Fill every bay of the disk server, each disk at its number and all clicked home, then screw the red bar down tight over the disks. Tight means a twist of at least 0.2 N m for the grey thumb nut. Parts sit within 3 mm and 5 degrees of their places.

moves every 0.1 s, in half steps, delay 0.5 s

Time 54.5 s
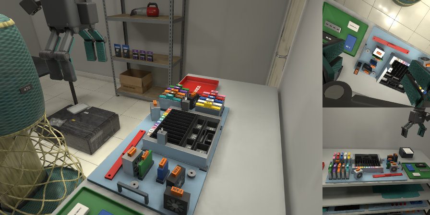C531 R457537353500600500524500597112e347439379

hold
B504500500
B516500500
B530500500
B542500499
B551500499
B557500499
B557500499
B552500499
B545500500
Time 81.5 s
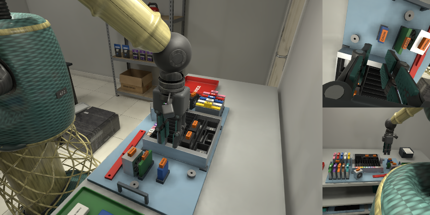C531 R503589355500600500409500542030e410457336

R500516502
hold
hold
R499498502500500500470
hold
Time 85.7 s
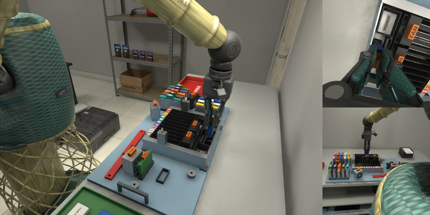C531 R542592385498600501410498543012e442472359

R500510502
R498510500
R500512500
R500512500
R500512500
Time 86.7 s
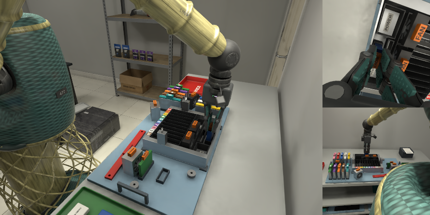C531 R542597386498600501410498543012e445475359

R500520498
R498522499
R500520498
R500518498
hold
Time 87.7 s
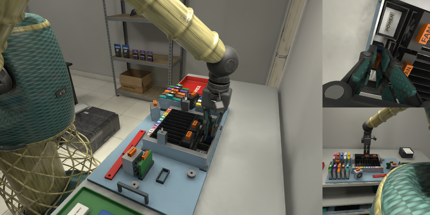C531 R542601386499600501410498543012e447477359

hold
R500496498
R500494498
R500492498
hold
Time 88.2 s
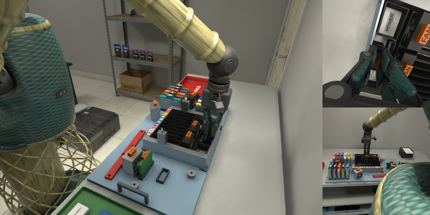C531 R542601386499600501410498543012e446476359

hold
R499496496498500500514
R497500497498500500510
hold
R500502502
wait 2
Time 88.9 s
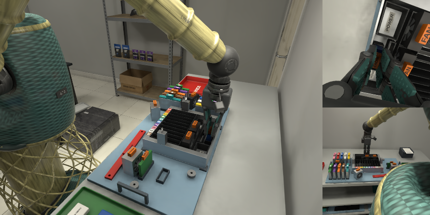C531 R542601386498600501410498543012e446476359

hold
hold
hold
R500484500
R500466500500500500505
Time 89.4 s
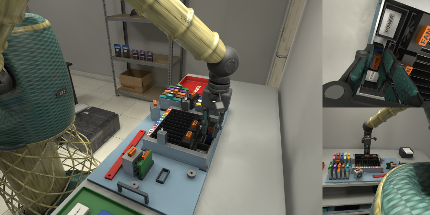C531 R542601385498600500410498543022e446476359

R499450502
R496444501
R484440494
R465442484
R440462474500502500500
R421482466
R414496462
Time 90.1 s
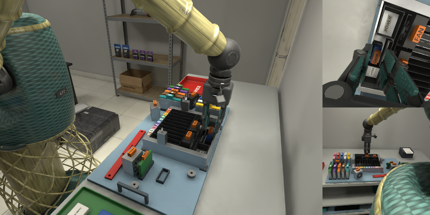C531 R541595385498600500410498543027e444474359

R414498462500502500500
R415500464
R413502464
R414502462
R416500461498502500500
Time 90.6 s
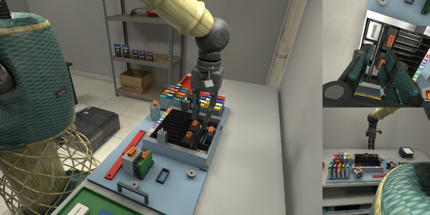C531 R529583380499600500410499544027e430463355

R416498461
R415498464
R415500466
R421506466499502502500
R442528475e471496484
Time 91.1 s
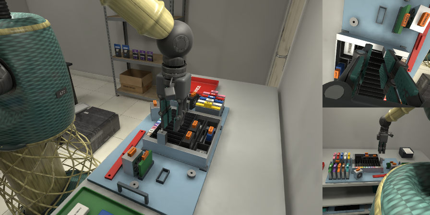C531 R505584369500600501410499545027e412453346

R464550486500502500500
R486558493
R498550499
R499540502
R500526502498500500500
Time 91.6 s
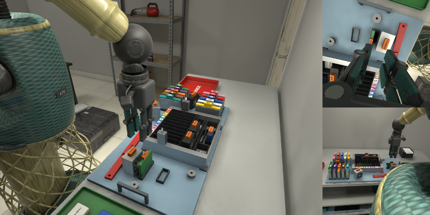C531 R482584359500600500411500546027e394447341

R500514500
hold
hold
R500498502500500500473
hold
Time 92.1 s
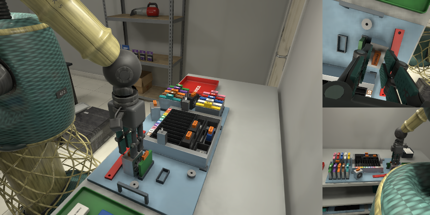C531 R478598357500600500412500547027e401450340

hold
hold
hold
hold
R500482500
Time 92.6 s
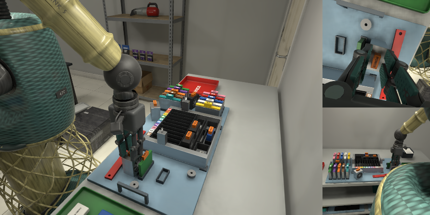C531 R478599357500600499412500547025e401450340

R501462498
R500442500
R498432500
R498428500500506500500
R500432500500514500500
R502446500500524500500
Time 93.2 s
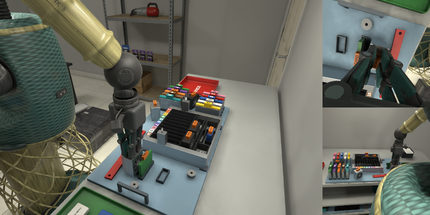C531 R478595357500600499412500547012e398449340

R502464501500532500500
R507474504500536500500
R512476505500538500500
R516478506498538500500
R520480505498536500500
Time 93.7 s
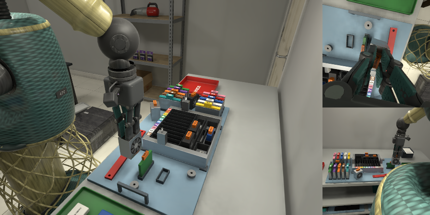C531 R478579357500600499415500553012e387445341

R522486507500536500500
R524490506500538500500
R526494506500538500500
R527496508500536498500
R527498508500536498500
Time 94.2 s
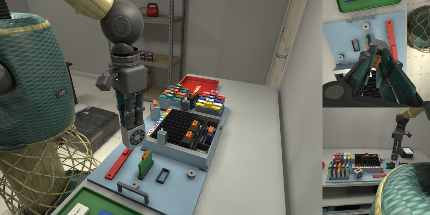C531 R481572358499600499439500579012e386441351

R524498506500536500500
R525498508500538500500
R525498508500538500500
R527498508498536499500
R527498508498536499500
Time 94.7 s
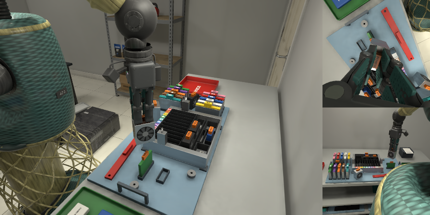C531 R488571360500600499470500595012e392440362

R527498508500538500500
R529498507500536500500
R527500508500536500500
R525498510500536498500
R525498508500538498500
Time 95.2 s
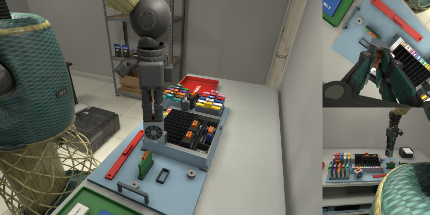C531 R496571362499600499510501600012e400441377

R526498506500538500500
R526498506500536500500
R526500506500536500500
R525498508500538498500
R525498508500538498500e522514532
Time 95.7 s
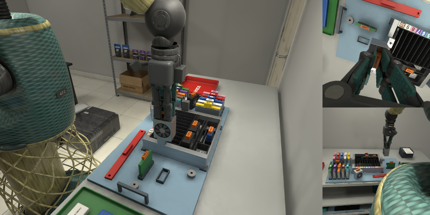C531 R502571364500600499540501591012e406443385

R526496506500538498500e518510508
R526498506500536500500e518510500
R524498504500536500500e517512504
R524498506500536500500e516510496
R527498508500536498500e517508494
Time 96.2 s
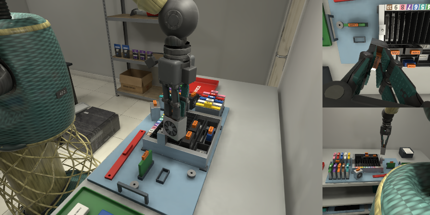C531 R510571365500600500570500571012e413447395

R527500508500538498500e516508490
R525498508500538500500e517510502
R525496508500536500500e515510502
R525498508500536498500e516510496
R524500506500536498500e514510490
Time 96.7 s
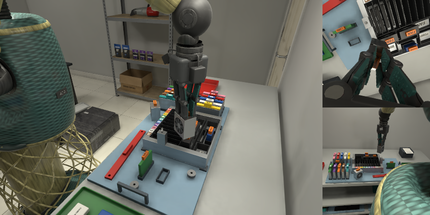C531 R518571367500600500592500539012e419451397

R526500506500538498500e516510490
R526502506500538500500e521514501
R522510507500536500500e520514497
R520516507500536498500e517512496
R514520505500538498500e516510488
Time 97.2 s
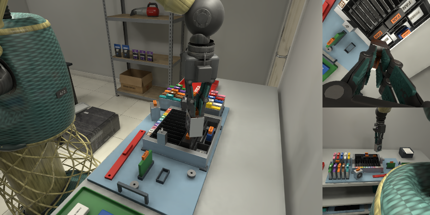C531 R524571369500600499600500507012e423453396

R507524504500536498500e515510492
R505534503500522500500
R502540501500510500500
R500540500
R498530500
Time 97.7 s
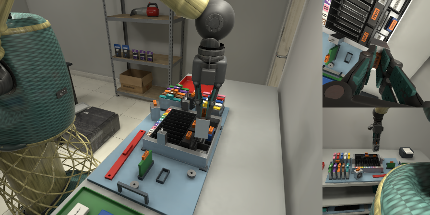C531 R531574370500600499596500472012e428457395

R498514500
hold
hold
hold
hold
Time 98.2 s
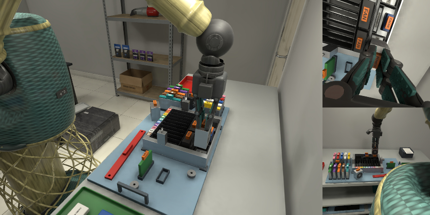C531 R532584371500600499591499458012e433460394

R500500502502500500500
R500504500
R500508498502502500500
R500510500
R500510500
R498508500
R498508500
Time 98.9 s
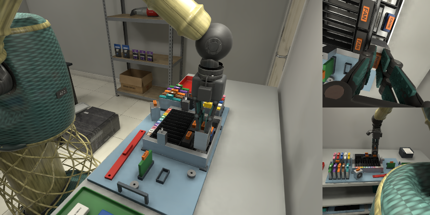C531 R532586371501600500591499458012e434461394

R500508500
R500508500
R500506500
R500506502
R499508502
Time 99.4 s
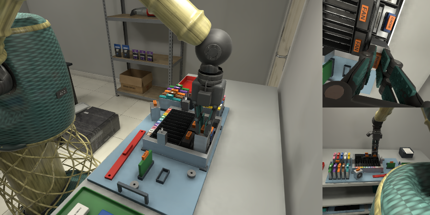C531 R532589371501600500590500457012e435462393

R500510502
R500510502
R500508502
R500508500
R500512500
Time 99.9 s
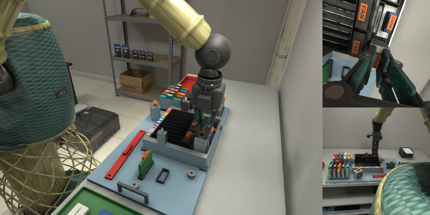C531 R532591371501600500590500457012e436463393

R500514500
R500512500
R500510500
R500514500
R500518500
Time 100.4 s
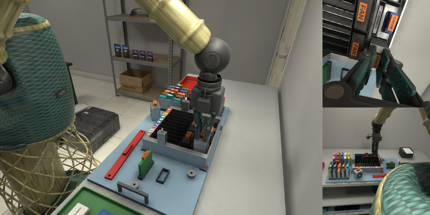C531 R532594371501600500590500457012e438464393

R500520500
R500518502
R500516502
R500520502
R500522500
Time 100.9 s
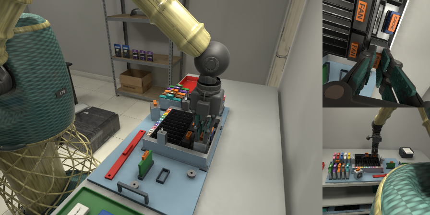C531 R532596371501600500590500457012e439465393

hold
hold
R500508500
R500496500
R500494500
hold
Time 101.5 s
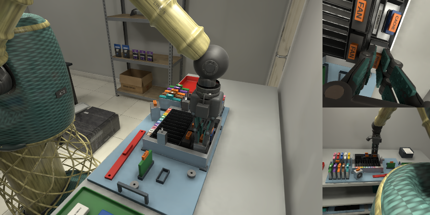C531 R532598371501600500590499457012e440466393

hold
R500496500500500500514
R500498500500500500510
hold
R498502500
hold
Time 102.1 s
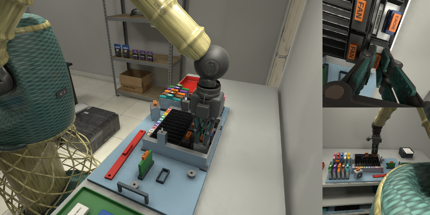C531 R532598371501600501590500457012e439466393

hold
hold
R500482500
R500462500500500500505
R496446499
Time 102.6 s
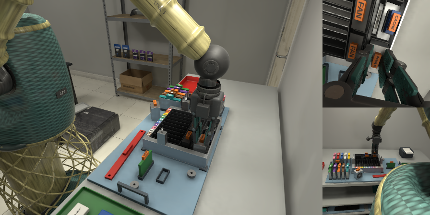C531 R532598371501600501590500457022e439466392

R486442495e468472496
R462452487500500502497
R433470478
R417484471
R408494470
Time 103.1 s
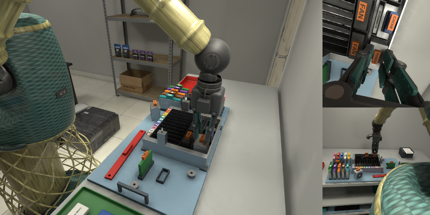C531 R531592371501600501590500457025e437464393

R405500468
R405504468
R406506470e444470483
R410510471e450474482
R433530480e480488484
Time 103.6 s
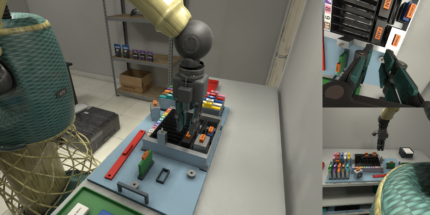C531 R516583365501600501590500457024e425454391

R461554491499500502500e513504484
R483564496
R495554497
R498542500
R500530502
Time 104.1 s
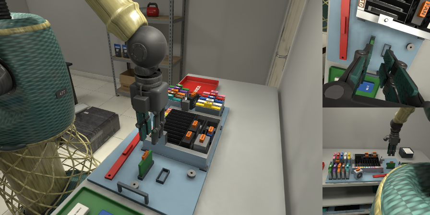C531 R490586357501600501590500457024e409445385

R500516502
hold
R500498500
R500498500500500500476
hold
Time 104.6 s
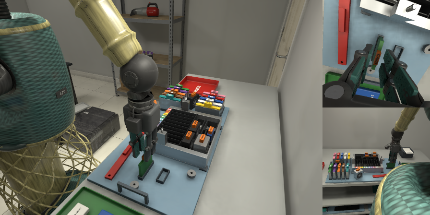C531 R487599356500600500590500457024e416448383

hold
hold
hold
hold
R500484500
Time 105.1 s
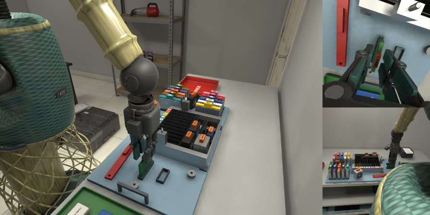C531 R487601356500600500590501457008e417449382

R500466498
R498450499
R500440500
R502430500
R502420501
R508416508e452480514
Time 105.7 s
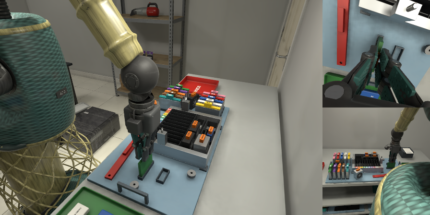C531 R487598356500600500590501457008e416449383

R522420515
R547450531
R567482547
R578502557
R580506556
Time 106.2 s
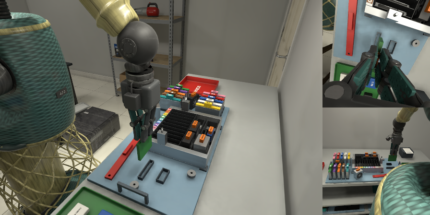C531 R488577357500600500590500457008e402442388

R578508555
R577510553e554530511
R579510552e552528485
R580510554502500500500e552530487
R575512551e554534484
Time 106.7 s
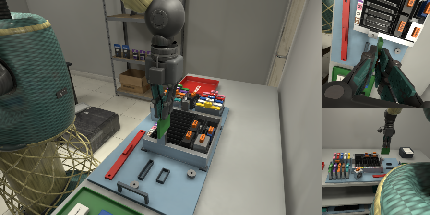C531 R506571369499600500590501457008e410446396

R570518548e551534481
R554534536e547534490
R536550522e543534499
R517554512
R505550505
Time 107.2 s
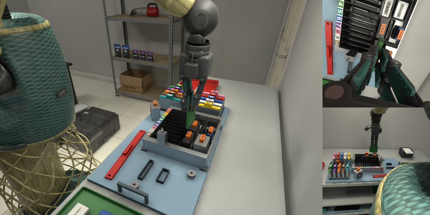C531 R527574383498600500590502457008e425455396

R498540500500500500500
R500528498
R500516498
hold
hold
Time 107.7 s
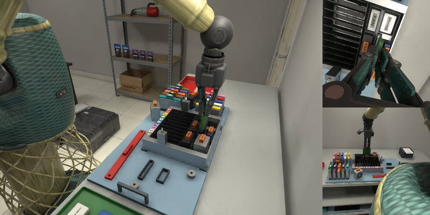C531 R536585389499600501590502457008e435462395

hold
hold
R500504500500498500500
R498508500
R498510500
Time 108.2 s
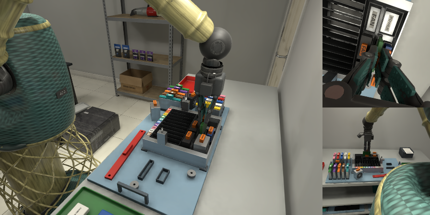C531 R536590389499600501590502457008e438464395

R498508500
R498508500
R500510500
R500510500
R500510500
R498510500
